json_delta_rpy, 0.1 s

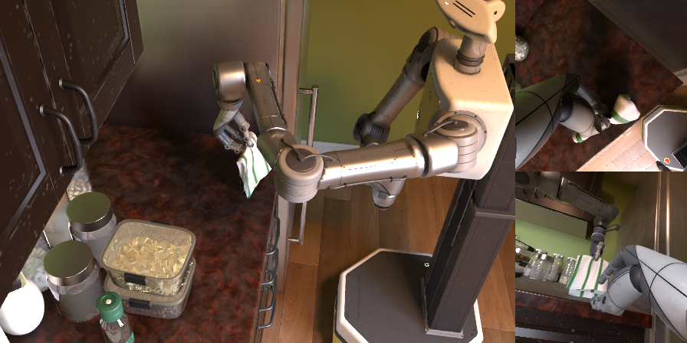R 413 104 962, 86 27 -43, 49 -22 85, 15, tips 15 29 134, 16 73 136, 7 47 80, -11 43 71. L 612 104 1066, -61 8 -79, -78 11 61, 0, tips 17 -41 134, 26 -53 135, 6 -53 136, -11 -51 132. Camera 415 1296 2099, 10 -72 -69, -99 -14 1

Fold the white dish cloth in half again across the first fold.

{"right": {"grip": 0.15}, "left": {"position": {"x": 3.8, "y": -5.3, "z": -3.1}}}
